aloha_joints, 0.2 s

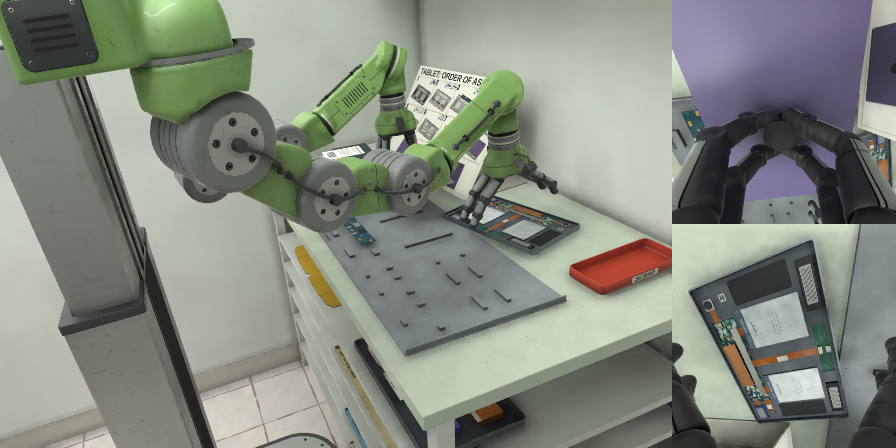R joints -21 47 15 47 131 129 -25, 665 17 53, 13 0 -99, -99 1 -13, 126, tips 18 -98 129, 18 99 131, -18 99 131, -18 -98 132. L joints 9 -5 88 36 112 162 -87, 527 255 103, 3 -5 -100, 99 -13 4, 4, tips 21 6 144, 18 -14 143, -18 -7 146, -18 3 146. Torso joints 645. Base. Camera 52 -777 540, 24 86 -45, 94 -33 -12
[0.160, -0.085, 1.540, 0.621, 1.949, 2.820, -1.520, 0.03, 0.021, 0.006, 0.144, 0.018, -0.014, 0.143, -0.018, -0.007, 0.146, -0.018, 0.003, 0.146, -0.371, 0.829, 0.265, 0.829, 2.280, 2.255, -0.443, 1.00, 0.018, -0.098, 0.129, 0.018, 0.099, 0.131, -0.018, 0.099, 0.131, -0.018, -0.098, 0.132, 0.645, 0.000, 0.000, 0.000]

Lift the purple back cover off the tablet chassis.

[0.119, -0.069, 1.526, 0.619, 1.948, 2.821, -1.506, 0.00, 0.018, -0.012, 0.134, 0.018, 0.008, 0.132, -0.018, 0.028, 0.124, -0.018, -0.030, 0.123, -0.340, 0.788, 0.301, 0.856, 2.256, 2.293, -0.483, 1.00, 0.018, -0.098, 0.130, 0.018, 0.099, 0.131, -0.018, 0.099, 0.131, -0.018, -0.098, 0.131, 0.645, 0.000, 0.005, 0.016]
